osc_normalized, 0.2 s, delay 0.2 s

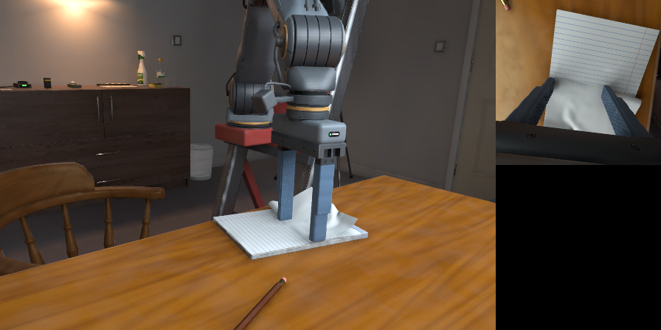R 490 597 21, 0 1 -100, -22 -98 -1, 81. Camera 950 1007 264, -63 -74 -24, -77 64 3

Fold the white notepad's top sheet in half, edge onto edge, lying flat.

[-0.001, 0.005, 0.006, -0.004, 0.002, -0.003, -0.60]
